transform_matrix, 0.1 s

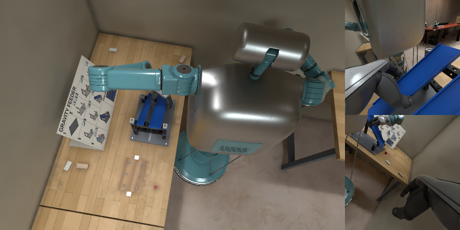R 411 -139 210, 0 0 -100, 25 97 0, 21, tips 15 22 125, 15 73 125, 6 43 74. L 73 328 168, -52 5 -85, 9 100 0, 54, tips 15 -13 124, 21 -81 125, 4 -81 125. Base. Camera -393 281 1282, 36 -2 -93, 8 -100 5
right matrix: -0.968 0.252 -0.001 0.411 0.252 0.968 -0.001 -0.139 0.001 -0.001 -1.000 0.210; gripper: 0.021; thumb: 0.015 0.022 0.125; index: 0.015 0.073 0.125; middle: 0.006 0.043 0.074
left matrix: -0.847 0.086 -0.524 0.073 0.072 0.996 0.047 0.328 0.527 0.001 -0.850 0.168; gripper: 0.054; thumb: 0.015 -0.013 0.124; index: 0.021 -0.081 0.125; middle: 0.004 -0.081 0.125
base: 0.000 0.000 0.000

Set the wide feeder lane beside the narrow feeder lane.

right gripper: 0.022; thumb: 0.016 0.022 0.125
left matrix: -0.847 0.086 -0.525 0.073 0.072 0.996 0.046 0.328 0.527 0.001 -0.850 0.173; gripper: 0.039; thumb: 0.016 -0.023 0.123; index: 0.021 -0.074 0.124; middle: 0.004 -0.077 0.124
